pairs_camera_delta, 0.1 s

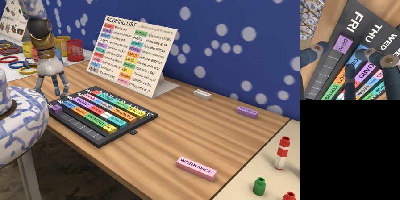R -338 -19 1030, 6 87 50, 68 -40 61, 40, tips 0 -47 147, 16 10 146, -16 9 147. Base. Camera 514, 1 -90 -44

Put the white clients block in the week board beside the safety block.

position x=+0 y=+0 z=+0 thumb thumb_x=+0 thumb_y=+0 thumb_z=+0 index index_x=-1 index_y=+0 index_z=+0 middle middle_x=+0 middle_y=+0 middle_z=+0 | base forward=+3 left=-1 turn_left=+0.0
